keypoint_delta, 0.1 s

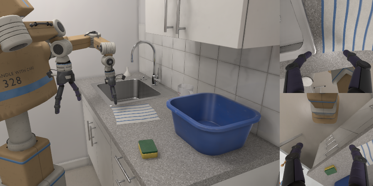R -307 370 910, 0 100 0, 35 0 93, 126, tips 0 -74 146, 0 74 147. L -163 503 1308, 10 100 2, 25 0 -97, 89, tips 0 56 146, 0 -50 147. Camera 567, 0 34 94, 100 1 0

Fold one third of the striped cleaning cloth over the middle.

R500500500500501500500500500 L500507501496499517505500483t500492500i500512500
